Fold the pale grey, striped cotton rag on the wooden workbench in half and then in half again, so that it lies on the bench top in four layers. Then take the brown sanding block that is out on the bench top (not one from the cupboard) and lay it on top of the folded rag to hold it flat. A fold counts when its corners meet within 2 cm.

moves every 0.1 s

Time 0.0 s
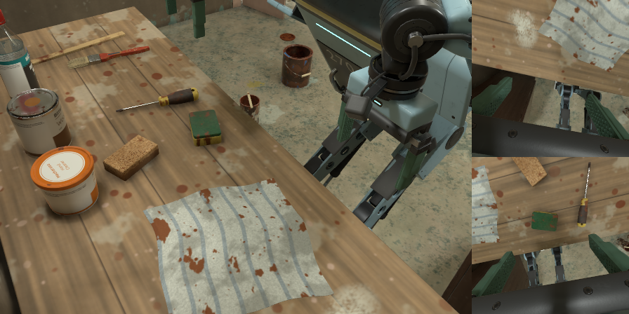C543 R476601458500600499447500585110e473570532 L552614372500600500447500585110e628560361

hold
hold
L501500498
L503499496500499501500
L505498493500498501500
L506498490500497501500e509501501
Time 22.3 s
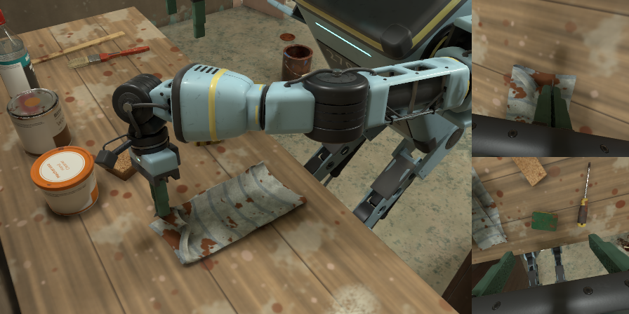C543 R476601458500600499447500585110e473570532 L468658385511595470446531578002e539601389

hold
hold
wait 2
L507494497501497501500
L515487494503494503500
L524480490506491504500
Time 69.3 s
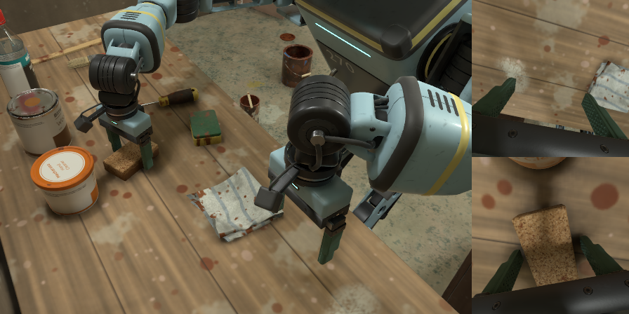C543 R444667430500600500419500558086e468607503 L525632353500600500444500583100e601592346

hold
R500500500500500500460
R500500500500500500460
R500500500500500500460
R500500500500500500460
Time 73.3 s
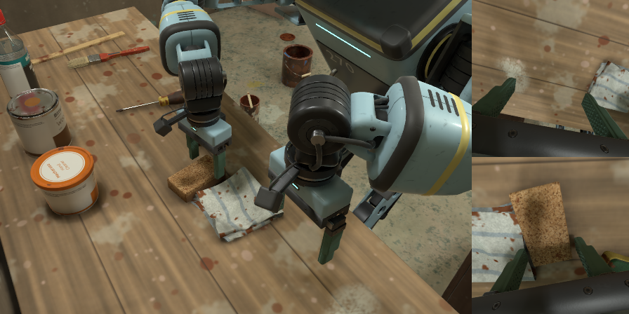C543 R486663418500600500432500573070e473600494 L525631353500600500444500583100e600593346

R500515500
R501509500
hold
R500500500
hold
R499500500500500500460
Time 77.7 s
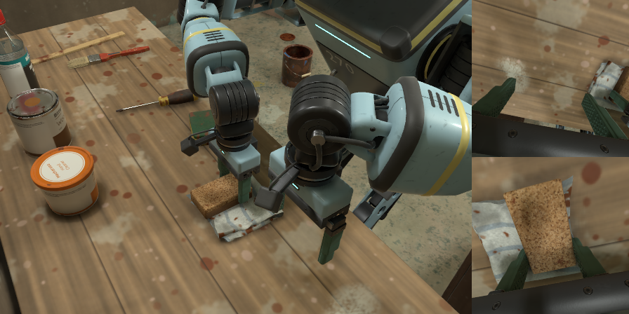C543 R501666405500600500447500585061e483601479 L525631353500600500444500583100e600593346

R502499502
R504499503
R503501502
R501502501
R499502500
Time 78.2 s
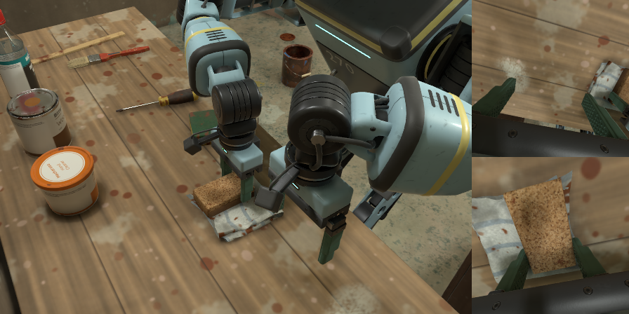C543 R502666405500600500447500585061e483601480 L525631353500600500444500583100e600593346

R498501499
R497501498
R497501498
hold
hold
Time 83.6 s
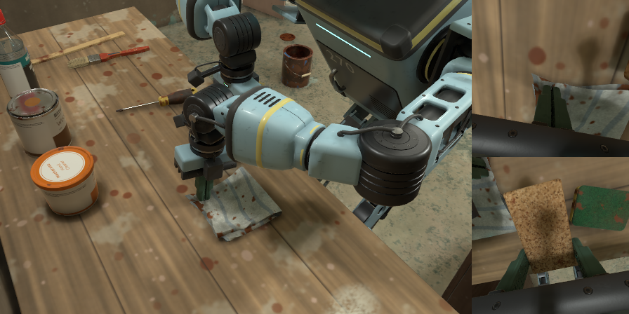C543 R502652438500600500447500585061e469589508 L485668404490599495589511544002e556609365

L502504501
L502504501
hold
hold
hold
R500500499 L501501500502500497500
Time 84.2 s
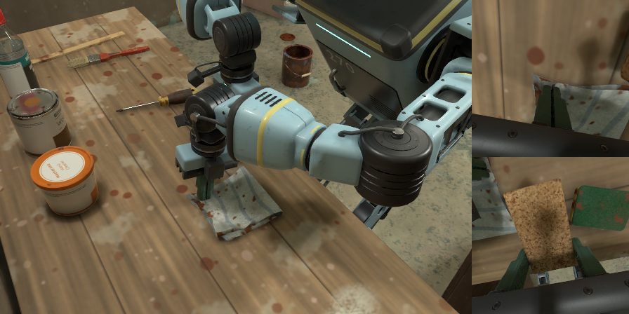C543 R502652438500600500447500585061e470589508 L485668404489599495589512544002e556609365

R501500498 L501497500504501494500
R502501495 L499493499508501492500
R504502492 L498490499510501491500
R506503487 L498492498512501491500
R507504482 L498495497514501492500
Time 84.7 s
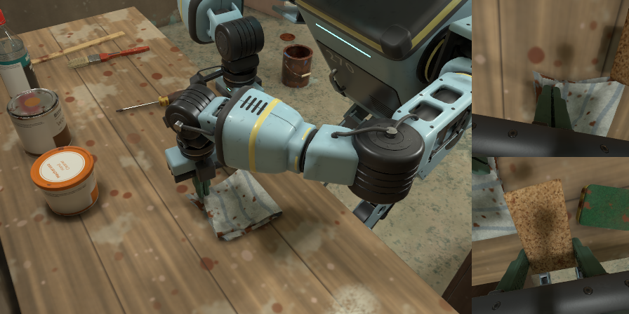C543 R504652434500600500447500585061e471590504 L485665403504599510590492542002e554610367

R507505479 L498498497514501492500
R507505478 L498499497512501493500
R507505475 L498501498510501494500
R507505471 L499503498509502495500
R507506469 L499504499508502496500
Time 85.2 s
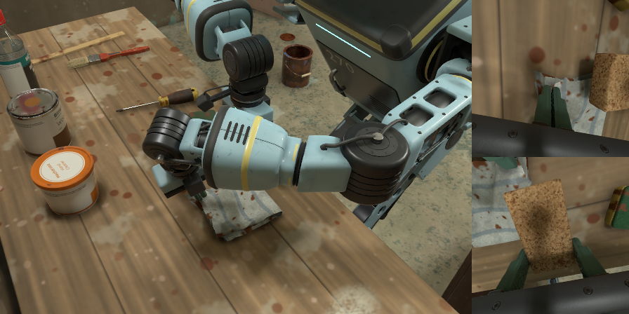C543 R507655421500600500447500585061e476593491 L484665402517593532589472536002e551615371

R506506470e516503475 L499504499506501497500
R504506476 L499504499503500498500
R502505482 L499503499
R500503491
R499501497 L500501500
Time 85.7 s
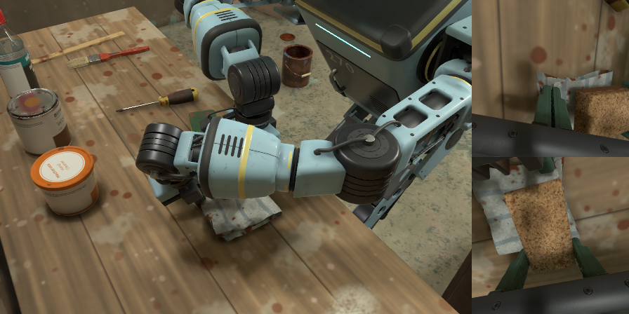C543 R509658410500600500447500585061e482595482 L483666402520591537588467533002e549617373

hold
hold
hold
R499506500
R498513499
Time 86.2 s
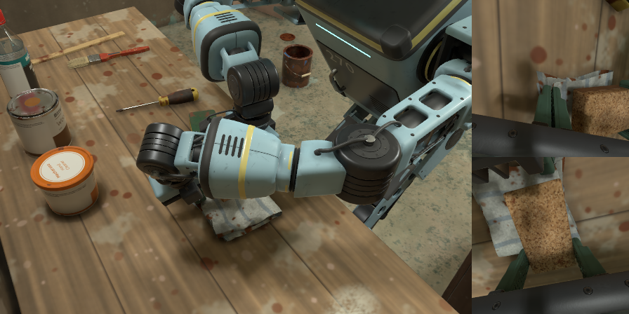C543 R509660410500600500447500585061e482595482 L483667402520591537588467533002e549617372

R498515499
R499513499
R500511500 L500499500
R500509500 L500498500500500500510
R500505500 L499498500
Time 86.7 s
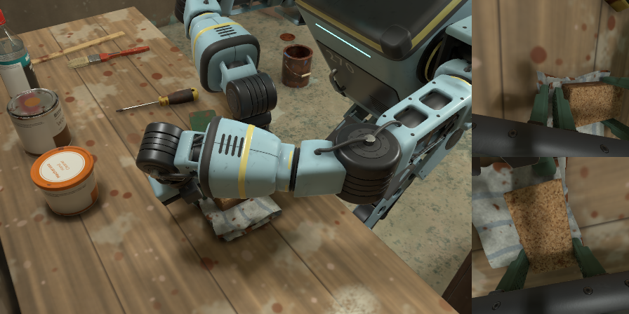C543 R508666409500600500447500585061e482599481 L483666402520591537588467533012e549617372

hold
L500500500
L500500500
R500501500 L497500497499500502500
L493500495498500503500
L489499493497500505500
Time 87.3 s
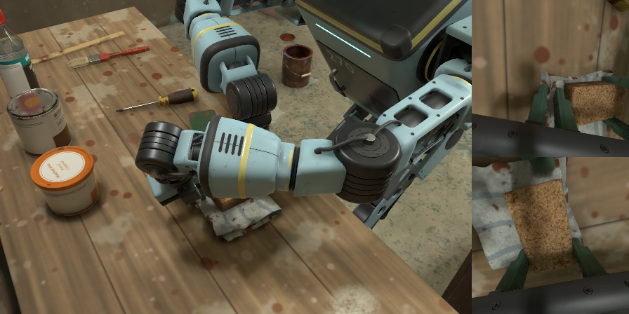C543 R508666409500600500447500585061e482599481 L482666401518592535589469534012e549616373

L487497492496501506500e498492502
L486492491496501506500
L485487491496500507500
L485483491496500507500
L487480491496500506500
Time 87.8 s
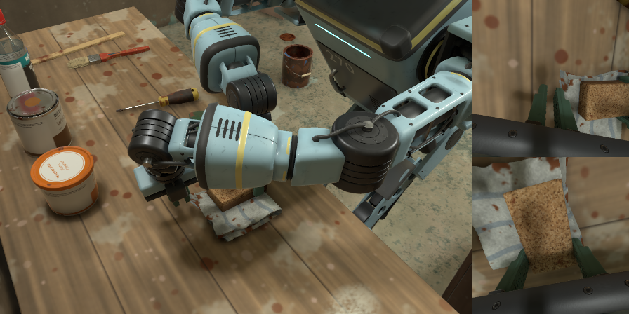C543 R508666409500600500447500585061e482599481 L474661396507595529592483535012e547611374

L490483494497500504500
L494487496498500503500
L497494498
L499498499
hold
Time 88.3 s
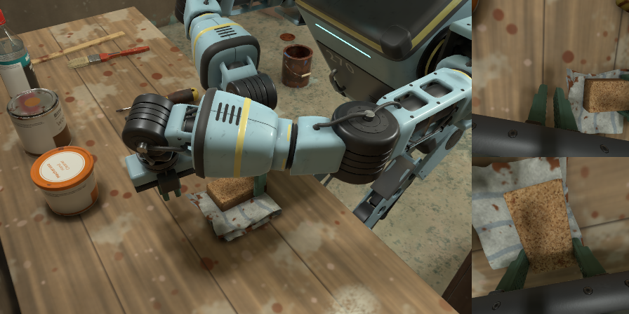C543 R508666409500600500447500585061e482599481 L471655394503597526593488535012e547608375

hold
R500492500 L500500501499504501500
R500483502 L500500501499509502503
R499477507 L501500503498516504500
R498476513 L501501505497522505500
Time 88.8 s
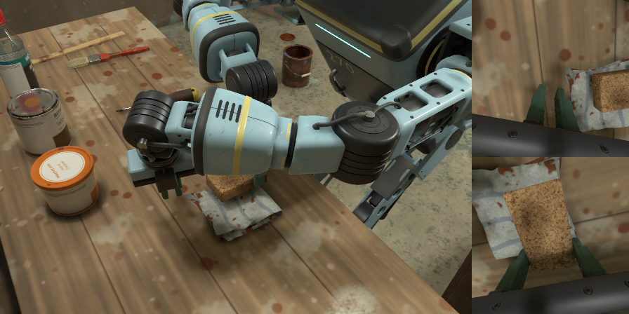C543 R508659411500600500447500585061e481596483 L471655395502597523598493519015e547608375

R497482518 L501501507497526506500e502496499
R497491522 L502501508497528506505
R497495524 L502500507496528505500
R497496524 L502500507496528505500
R496496522e491493519 L503501508495528505500
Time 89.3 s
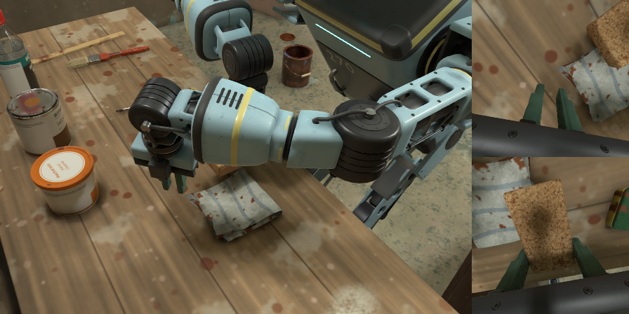C543 R506654423500600500447500585061e475592493 L472656399502599515594504467020e547607375

R496497521 L504502509495528504504
R496498521 L504503509494528504500
R495499521 L504503509494528503500e501496500
R495500519 L504503509494526502500e500495501
R496500517 L504502508495524502500e500497500
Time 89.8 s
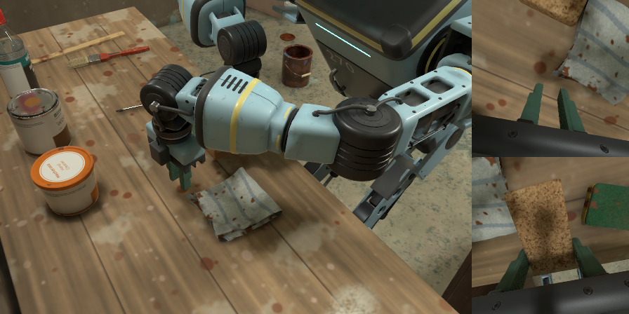C543 R504653434500600500447500585061e471590503 L475657404500600504566503425024e547606375

R497500513 L504503507496518501500
R498499509 L502501504497512500503
L501500502498506500500
hold
R500500500 L500500500
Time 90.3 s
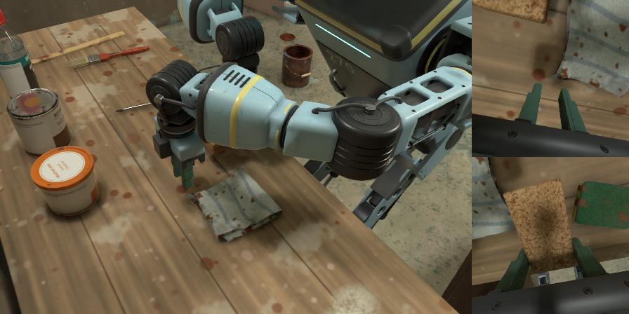C543 R503653438500600500447500585061e470590507 L476657405499600500553500415027e547606375

hold
hold
hold
L500506500500500500497
L500517500
L500525500499501499497
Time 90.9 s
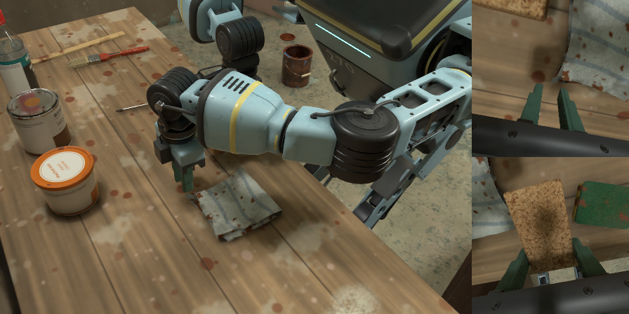C543 R503653438500600500447500585061e470590507 L476662405500600500553500415022e547608375

L499526499
L499520500499500499500
L500511500
L500505500
L500503499
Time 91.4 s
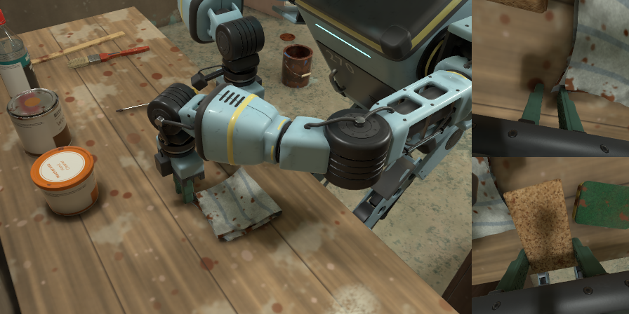C543 R503653438500600500447500585061e470590507 L475669405501600499553498415022e546612376

L500504499
hold
L501504499500500500496
L501504498
L501504498501500500492
L501504498
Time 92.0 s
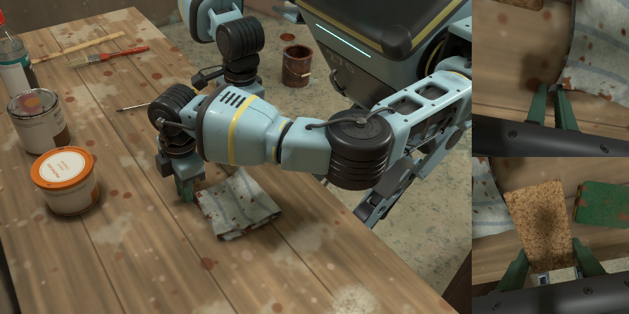C543 R504653438500600500447500585061e470590507 L476669405501600499553499415013e546612376

L501504498500500500496
L501503498
L501503498500500500497
L502504498
L502504498501500500497
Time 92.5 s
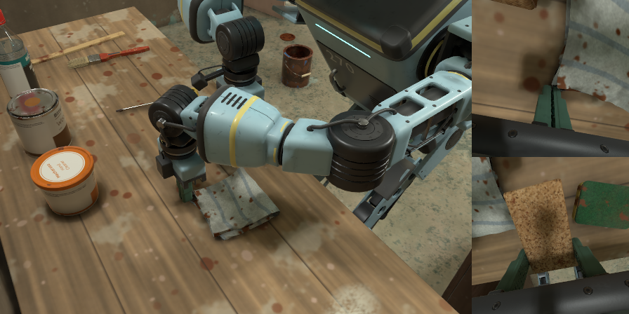C543 R503653438500600500447500585061e470590507 L476669404501600499553498415001e547612375

L502503498
L502503498500500500500
hold
hold
L501500498
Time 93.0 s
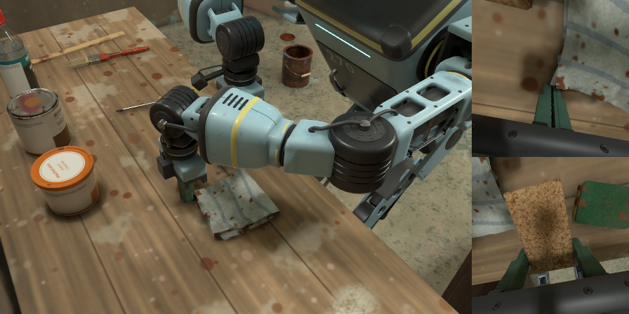C543 R503653438500600500447500585061e470590507 L476669404501600499553499415001e547612374

L501498498501499500500
L502497497
L503498496501500501510
L502499497
L501500499500500500500
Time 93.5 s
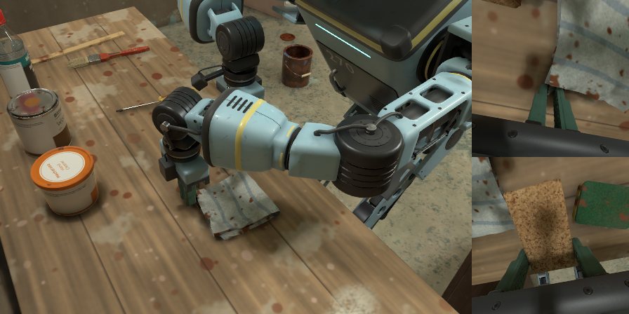C543 R503653438500600500447500585061e470590507 L477668402500600500553500415011e549612372

L500500500500500500497
hold
L500500500500500500504
L500498500
L498490499
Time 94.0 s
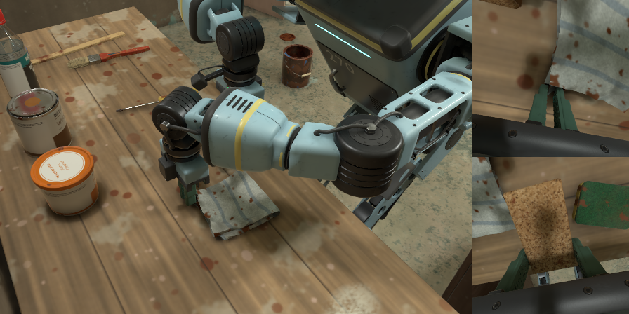C543 R503653438500600500447500585061e470590507 L477668402500600500553500415011e549612372

L497481496500500500506
L499474486
L502472477500500500503
L503477477
L503485484
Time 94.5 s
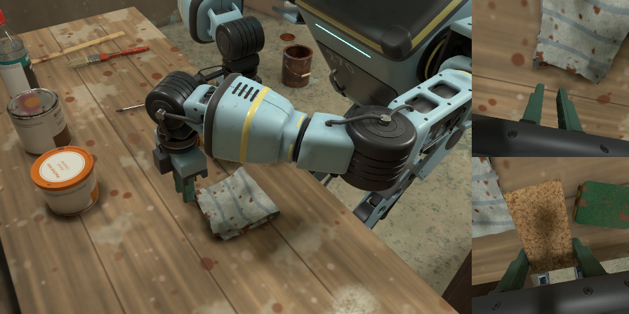C543 R503653438500600500447500585061e470590507 L477655393500600500553500415020e551607370

L501492491
hold
hold
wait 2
R503500492 L500499495500500499497
R506501482 L500498489500500498492e500494501
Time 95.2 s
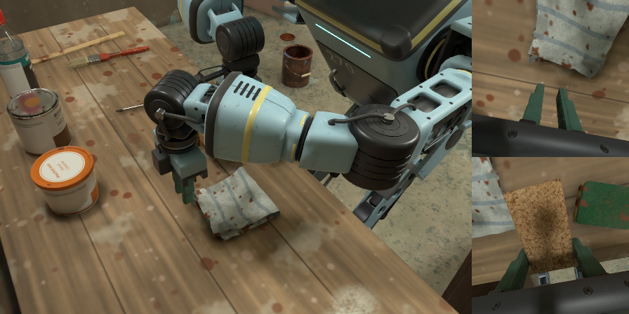C543 R504653436500600500447500585061e470590505 L478654391501600500553500415017e552606370

R509503470 L501497482501500498492
R510505461 L501496477502500497496
R509507457 L501496475502500497500
R505508459 L501497479502500497500
R502507469 L502498484
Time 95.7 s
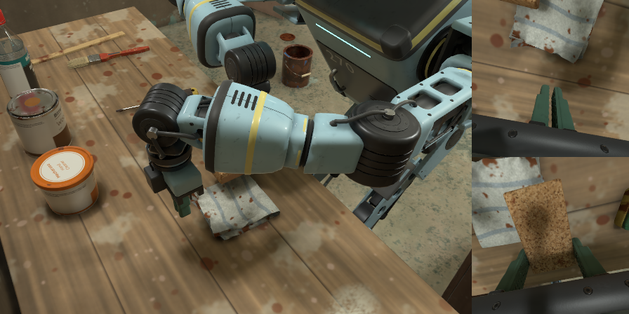C543 R508656419500600501447500585061e478594488 L478652381505600503553500415006e551604370

R500505479 L501499490501500498500
R500502490e506498493 L500499494
Re503496497 L500500499500500500504
R500499500 L500500500500500500504
L500499500500500500503
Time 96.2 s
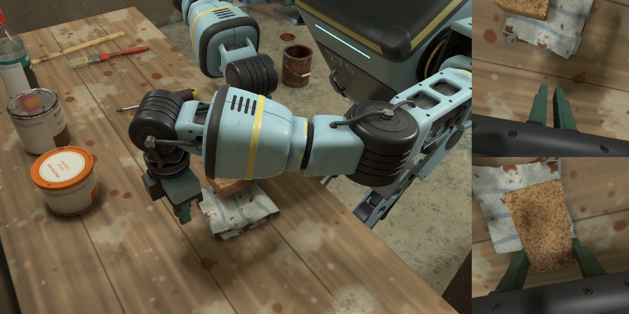C543 R508657411500600500447500585061e481594483 L478652377508600504553500415010e551604370

L500500500500500500497
hold
hold
R498508500
R496515499
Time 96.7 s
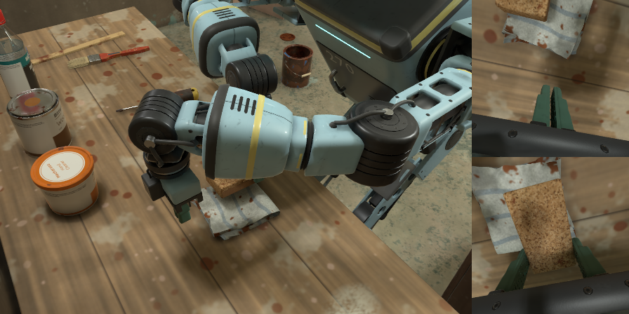C543 R508659411500600500447500585061e481595483 L478651377507600504553500415004e551604370

R494517498
R495515497
R494511497
R492507496
R491503495
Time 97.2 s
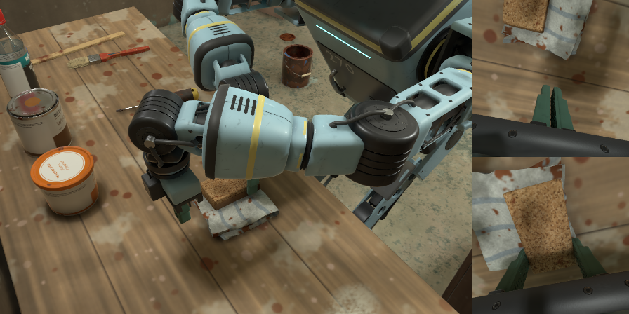C543 R505665410500600500447500585061e481599482 L478651377508600504553500415004e551604370

R491501494
R491501494
R492501495
R495500497
hold
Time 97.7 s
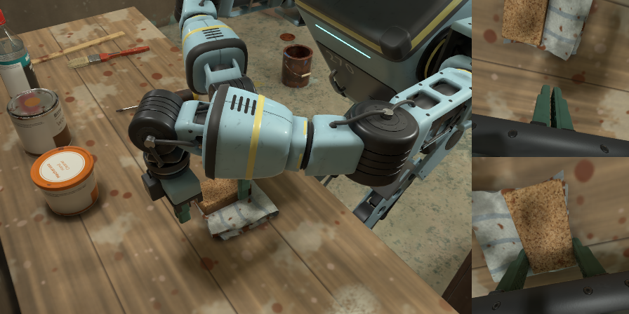C543 R500666407500600500447500585061e481601481 L478652377508600504553500415004e551604370

hold
hold
R500500500500500500517
hold
hold
hold
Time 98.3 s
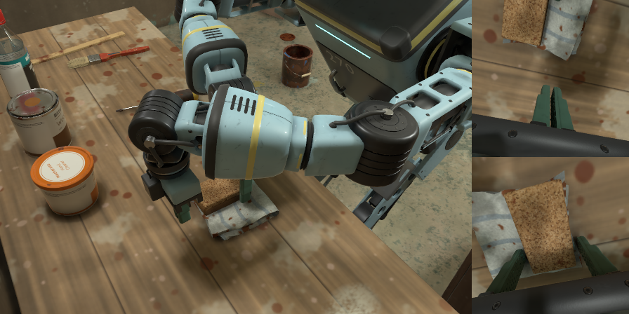C543 R500666407500600500447500585078e481601481 L478652377508600504553500415004e551604370

R500495500 L502498498500500500508
R500485500 L507495494
R498473504500500500504 L514490489500500500519
R495463512 L521485484
R491460524500500500509 L525481480500499500526e525488480
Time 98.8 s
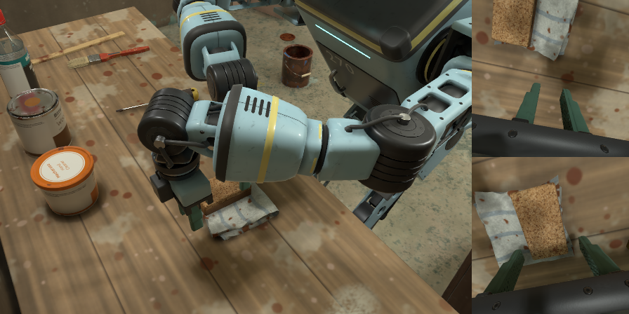C543 R499655409500600500447500585082e480595484 L484648372507600504553500415031e556603365

R486465535 L529480478
R483470542501500500508 L532480478500497500527
R483471544 L535481477499495501500
R484472543501500500508e487482543 L537482477498493502523
R484473542 L539485477498490502500
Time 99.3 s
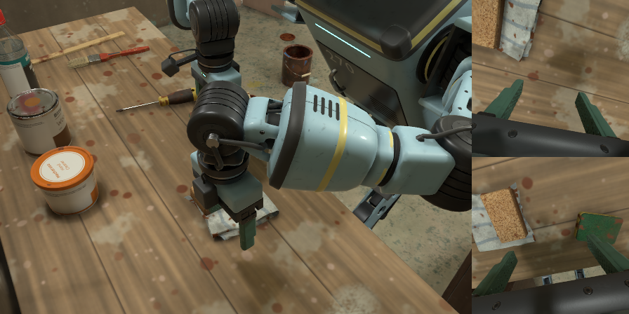C543 R491638431499600500447500585106e472585506 L501637360505600502559499419086e575598353

R487477535500500499503 L537486480499489502518
R490483525 L535488481499489502500
R494491515 L529490484499491502507
R497496506 L521493488499494501500e524497494
L512496493499497500500e514496498
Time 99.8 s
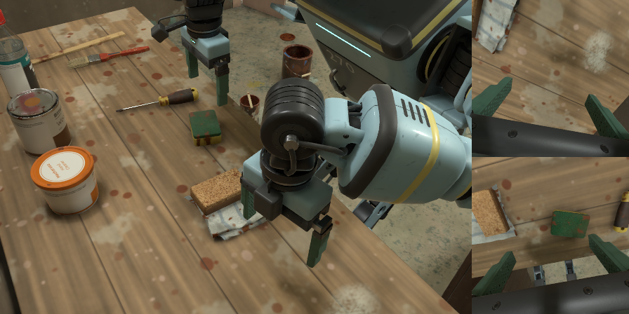C543 R487630443500600500447500585109e469581518 L518631350500600500572500431110e592598346

L505499497
hold
hold
L500500501500500500500
hold
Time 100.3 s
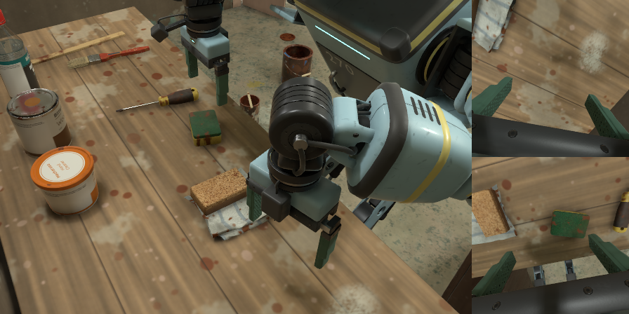C543 R487630443500600500447500585109e469582518 L520630350500600499573499432110e594597346

hold
R500501500
hold
hold
hold
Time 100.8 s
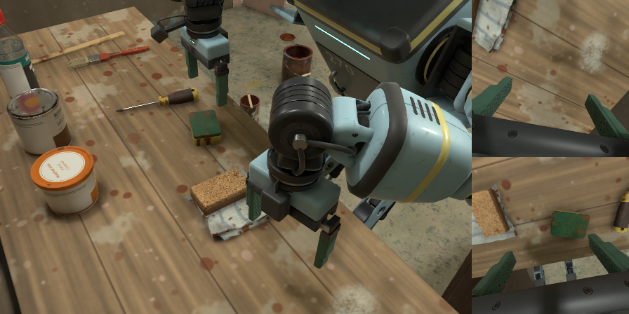C543 R487630443500600500447500585109e469583518 L519630350500600500573499432110e594597346

hold
hold
hold
hold
hold
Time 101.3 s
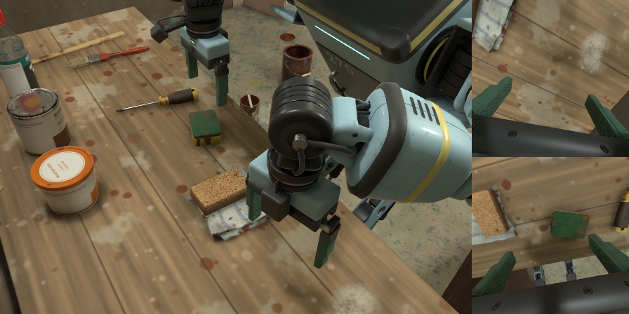C543 R487630443500600500447500585109e469583518 L519630350500600500573499432110e594597346

done
